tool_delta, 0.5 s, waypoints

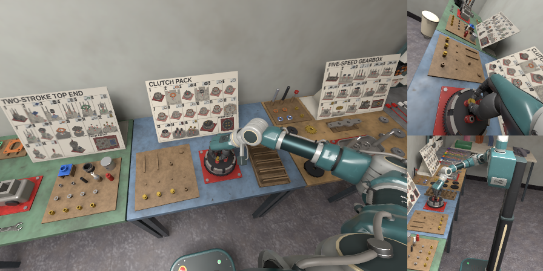R 58 626 357, 0 100 1, -95 0 30, 0, tips 15 36 124, 16 58 125, 6 45 63, -10 43 56, -22 42 51. Base. Head -11 53. Camera 1527, 0 80 60, 100 0 0

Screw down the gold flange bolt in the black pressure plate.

R501499499500500446503t500497500i500502500m500500500r500500500l500500500 B500500500
